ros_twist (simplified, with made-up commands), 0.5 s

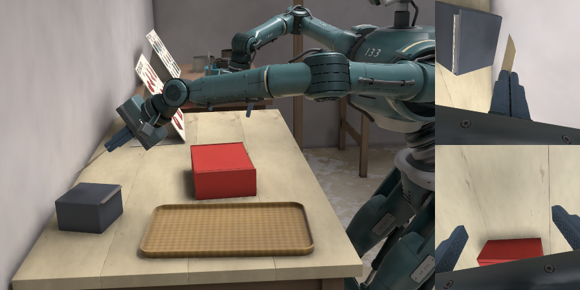R 455 -272 144, 24 0 -97, -97 -1 -24, 110. L 758 206 192, 78 -25 -57, 55 -18 82, 0. Base. Camera 579 1367 538, -5 -95 -30, -100 6 -4

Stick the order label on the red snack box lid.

right_twist: {linear: {x: 0.000, y: 0.000, z: 0.000}, angular: {x: 0.00, y: 0.00, z: 0.00}}
right_gripper: {position: 0.110}
left_twist: {linear: {x: -0.113, y: -0.100, z: -0.001}, angular: {x: -0.01, y: -0.03, z: 0.13}}
left_gripper: {position: 0.000}
cmd_vel: {linear: {x: 0.000, y: 0.000}, angular: {z: 0.000}}
